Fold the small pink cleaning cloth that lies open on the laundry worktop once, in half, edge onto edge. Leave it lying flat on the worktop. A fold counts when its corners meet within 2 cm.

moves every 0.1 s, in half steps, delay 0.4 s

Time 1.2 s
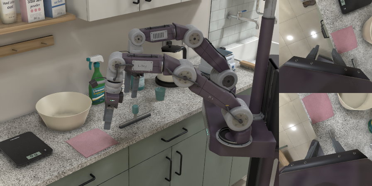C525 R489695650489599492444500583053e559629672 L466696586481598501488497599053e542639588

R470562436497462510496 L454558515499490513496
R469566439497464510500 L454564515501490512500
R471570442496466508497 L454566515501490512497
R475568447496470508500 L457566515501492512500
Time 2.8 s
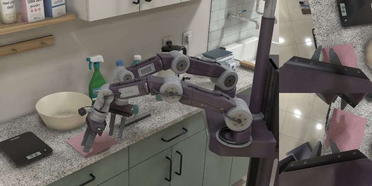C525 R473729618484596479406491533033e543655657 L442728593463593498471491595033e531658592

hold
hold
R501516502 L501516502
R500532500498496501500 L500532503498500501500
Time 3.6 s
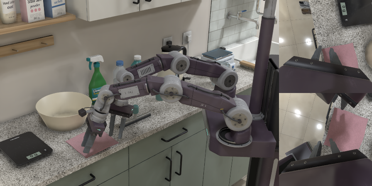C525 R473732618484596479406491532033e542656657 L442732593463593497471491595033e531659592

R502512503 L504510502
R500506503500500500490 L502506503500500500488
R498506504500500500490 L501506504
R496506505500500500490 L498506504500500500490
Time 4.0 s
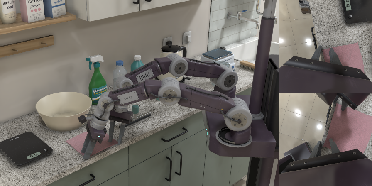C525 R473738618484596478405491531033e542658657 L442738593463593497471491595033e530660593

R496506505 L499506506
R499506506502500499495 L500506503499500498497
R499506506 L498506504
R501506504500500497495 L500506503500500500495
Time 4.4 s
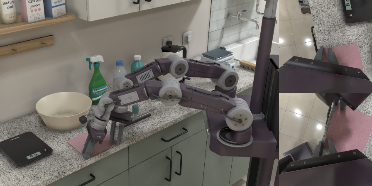C525 R472738618483596478405490531014e541660657 L442738594462593498471491595012e530661593

L500506503
R503504505 L500504500
R502488506502502499500 L498488501
R500470510 L495468503500500503500
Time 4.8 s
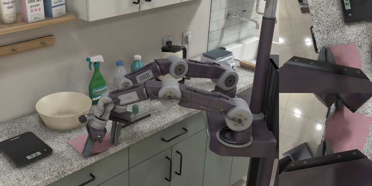C525 R471738618483596478405490531003e541661657 L442738595463593498471491595003e529662593

R494454519500504503500 L488450511503498508500
R490446527499504506500 L485442520506496513500
R480450538500508507500 L475448530510494518500
R468462549501510509500 L466458539512492521500
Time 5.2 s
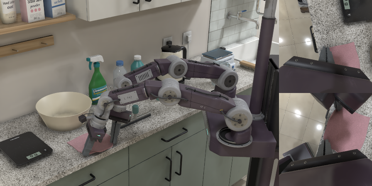C525 R470736619483596478405490531003e541661657 L441736595463593498471490595003e529662593

R460478558501512509500 L456472545514490524500
R459488560501512509500 L453484548516490526500
R461502559502514510500 L454498547516490526500
R465512554501512509500 L460506540514490524500
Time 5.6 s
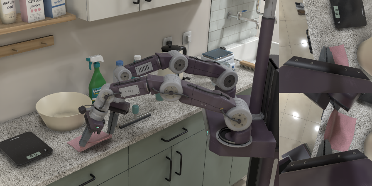C525 R465726626477595478408486536003e541655661 L436726602453588503469481593003e531657595

R481510535502508506500 L476504524510492518500
R495504518 L490500507
hold
hold
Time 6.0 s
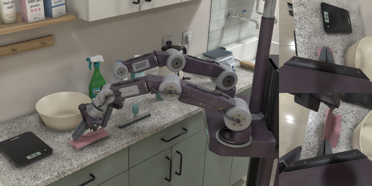C525 R457726635470593480412480543003e540656665 L428725610441581508467468589003e531658597

hold
R498516514500506500500 L489514505502498506500
R488534525500512500500 L482532513504496509500
R488542528500512500500 L479538515505494511500
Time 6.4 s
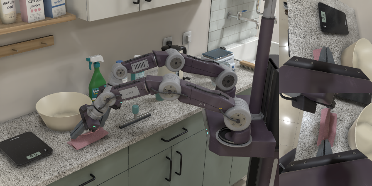C525 R455727638467592481413478544003e539656667 L426726613437578509466463587003e531659598

R490534524500508500510 L482530513504494509510
R497520517500504500507 L491514509502496506507
R501506512501502502515 L495498503501498504515
R499496506 L499494506
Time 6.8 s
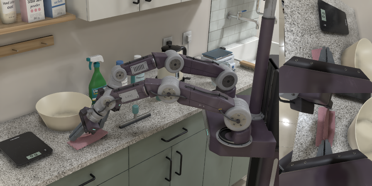C525 R453731640466592482415478549003e538658667 L424731615435576510466460585003e530662599

R498492504 L500492507
R498494504
R501498502
hold
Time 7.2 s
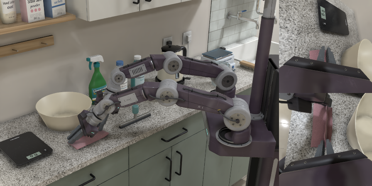C525 R451735643465592482417478551010e537660669 L422734616433573509466458584009e529666600

hold
hold
hold
hold
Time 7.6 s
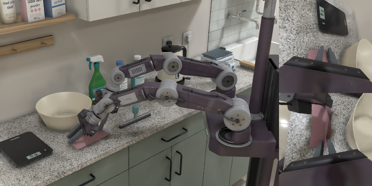C525 R451734644465592483417478551018e537661669 L422733617432573509466458584018e529666601

hold
hold
R504498499 L504496499
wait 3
R506470498500500500510 L505470497500500500511
R510442498500500500523 L508442494500500500523
R523420494502500499500 L516422491499502498500
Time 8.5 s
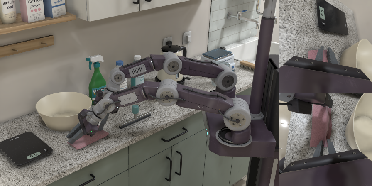C525 R451734644464592483417477551018e537661669 L422733617432573509466458584018e529666601

R536418492500500497511 L528418488499502496526
R552420490501502494500 L541420481499502491500
R565428488504502492508 L553430475496504488508
R577436488506502491500 L564440472496506483500
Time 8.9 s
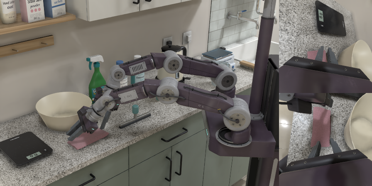C525 R451729643464592482417478551041e538658669 L422727616432573509466458584026e530662600

R580448488505502489500 L567450470495506482500
R554468494 L547468479497504485500
R523488498
hold
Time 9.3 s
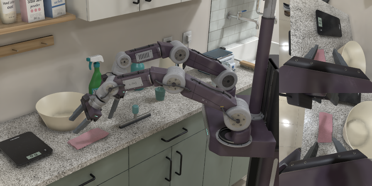C525 R462711641468593485417480551060e548641667 L431710612437577510466461585060e538646597

hold
hold
R506498501
hold
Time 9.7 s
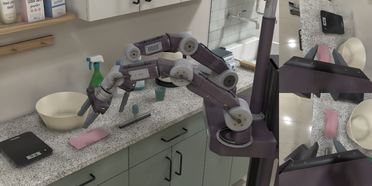C525 R472705639471595486416481552060e552637667 L438704608443582510465465587060e540642595

hold
hold
hold
hold
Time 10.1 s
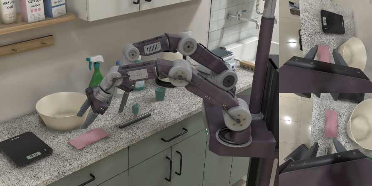C525 R471706639471595486416482552060e552637667 L438705608444582510464466587060e540642595

hold
hold
hold
hold
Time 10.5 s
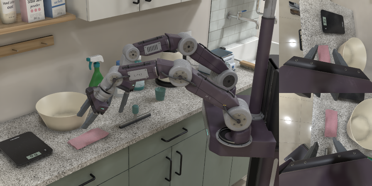C525 R471706639471595486416482552060e552637667 L438705608444582510464466587060e540642595

hold
hold
hold
hold
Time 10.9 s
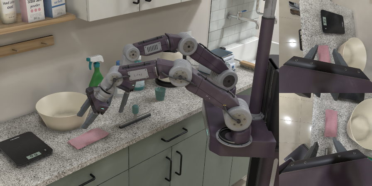C525 R471706639471595486416482552060e552637667 L438705608444582510464466587060e540642595

hold
hold
hold
hold
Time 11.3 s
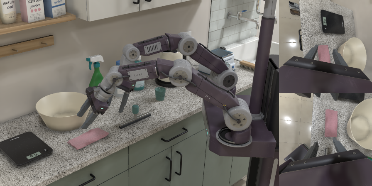C525 R471706639471595486416482552060e552637667 L438705608444582510464466587060e540642595

done
